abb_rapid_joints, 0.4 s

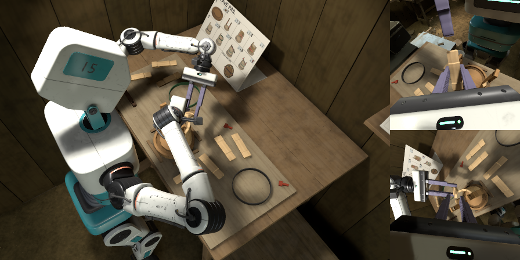R joints 142 53 -97 135 -71 63 139, 361 -73 312, 48 43 -77, -61 -47 -64, 30. L joints 102 14 -95 61 -32 96 -90, 419 -27 234, -58 -46 -68, -62 79 0, 32. Torso joints 380. Base. Camera 2 -705 1299, 30 47 -83, 84 -54 0
T_ROB_R: MoveAbsJ [141.8,52.8,-97.5,134.9,-71.4,62.7,138.6], vmax, fine, tool0;
T_ROB_R: g_MoveTo 29.6;
T_ROB_L: MoveAbsJ [102.0,13.9,-94.9,61.2,-31.6,95.9,-90.3], vmax, fine, tool0;
T_ROB_L: g_MoveTo 32.3;
Set_torso [379.8];
Set_base [0.0,0.0,0.0];

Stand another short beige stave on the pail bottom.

T_ROB_L: MoveAbsJ [101.4,14.9,-93.9,62.2,-28.8,96.3,-87.1], vmax, fine, tool0;
T_ROB_L: g_MoveTo 0.2;
